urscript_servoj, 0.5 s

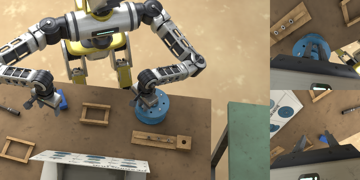R joints 88 67 -65 117 -79 111 -83, 362 -294 961, 0 0 -100, -72 -70 0, 65. L joints 73 26 -60 106 80 -114 7, 409 87 896, 0 -1 -100, -92 -39 0, 21. Torso joints 304. Base. Camera 1249 -288 2466, -50 20 -84, 28 96 6
servoj([1.5384, 1.1775, -1.1277, 2.0442, -1.3835, 1.9454, -1.4450]) # right
rq_move(105) # right
servoj([1.2768, 0.4476, -1.0550, 1.8414, 1.4020, -1.9973, 0.1177]) # left
rq_move(205) # left
set_torso([0.304])
set_base([0.000, 0.000, 0.0000])

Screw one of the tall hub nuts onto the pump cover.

servoj([1.2597, 0.4381, -1.0311, 1.8444, 1.3836, -2.0184, 0.5077]) # left
